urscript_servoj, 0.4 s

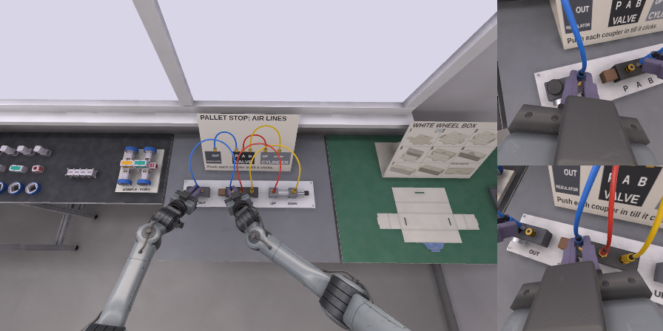R joints 8 1 -58 61 20 -20 21, 456 71 108, 69 32 -65, 42 -91 0, 13. L joints -11 14 -7 77 -20 -12 4, 458 221 109, 69 -32 -64, -43 -90 0, 13. Torso joints 763. Base. Head 0 69. Camera 216 0 1021, 36 0 -93, 0 -100 0
servoj([0.1425, 0.0254, -1.0122, 1.0632, 0.3500, -0.3525, 0.3717]) # right
rq_move(221) # right
servoj([-0.1909, 0.2529, -0.1213, 1.3515, -0.3543, -0.2115, 0.0775]) # left
rq_move(221) # left
set_torso([0.763])
set_base([0.000, 0.000, 0.0000])
set_head([0.0013, 1.1996])

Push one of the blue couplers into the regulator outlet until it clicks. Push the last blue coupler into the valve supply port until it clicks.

servoj([0.1574, -0.0028, -1.0080, 0.9808, 0.3432, -0.3034, 0.3852]) # right
rq_move(255) # right
servoj([-0.1708, 0.2459, -0.1300, 1.2905, -0.3465, -0.1743, 0.0597]) # left
rq_move(255) # left
set_head([-0.0007, 1.1994])
